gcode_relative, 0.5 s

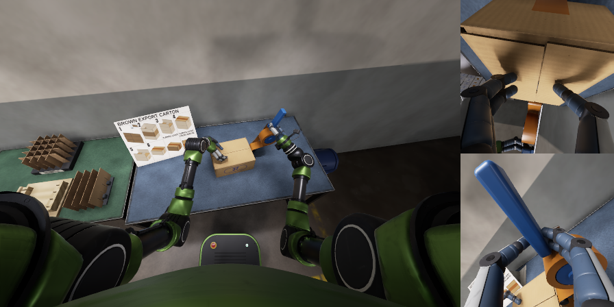R 662 -229 286, 96 27 -11, 13 -73 -68, 19, tips 0 -17 145, 12 14 147, -12 24 147. L 595 44 134, 8 -58 -81, 96 26 -9, 56, tips 0 34 144, 12 -40 146, -12 -39 147. Base. Head 0 57. Camera 102 -3 889, 54 0 -84, 0 -100 0

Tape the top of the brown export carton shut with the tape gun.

T1 G91 G1 X-0.8 Y2.1 Z1.4 A-0.8 B0.0 C0.0 S3.5
T1 M100 (middle) 0.0 -0.7 -1.9
T2 G91 G1 X0.0 Y0.0 Z0.0 A0.0 B0.0 C0.0 S62.2
